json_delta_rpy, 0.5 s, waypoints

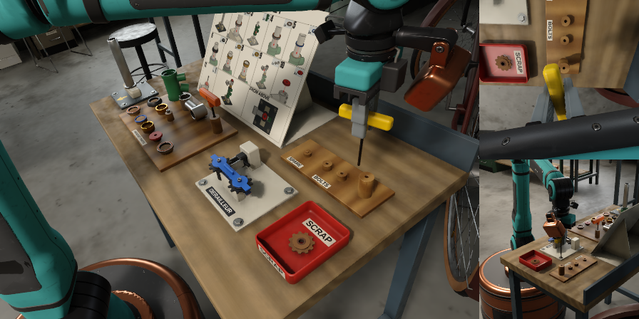R 683 -37 967, 0 0 -100, 82 58 0, 15. Camera 444 -429 1291, 7 77 -64, 96 -22 -15

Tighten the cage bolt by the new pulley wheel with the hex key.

{"arm": {"position": {"x": -60.7, "y": 15.6, "z": 6.7}, "rotation": {"roll": 0.5, "pitch": -0.2, "yaw": 62.4}, "grip": 0.00}}
